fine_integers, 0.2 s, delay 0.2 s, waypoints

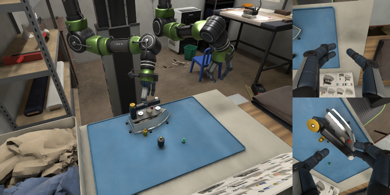R 374 -2 941, 0 0 -100, -81 59 0, 57, tips 0 -38 136, 12 37 137, -12 37 137. L 419 329 994, 0 0 -100, 15 99 0, 25, tips 0 22 145, 12 -21 147, -12 -21 146. Base. Camera 975 -220 1419, -76 26 -59, 36 93 -4
37363,-150,94051,14221,-28007,-48,5746,0,-3776,13595,1151,3678,13677,-1152,3683,13671,41865,32860,99354,2410,31306,-74,2549,0,2191,14545,1151,-2066,14661,-1152,-2072,14626,0,0,0

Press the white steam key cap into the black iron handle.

37433,225,91466,14219,-27946,-200,5777,0,-3786,13560,1152,3655,13680,-1151,3659,13675,41809,32965,99304,2410,31310,-75,2479,0,2078,14482,1152,-2070,14652,-1152,-2031,14633,-30,51,0
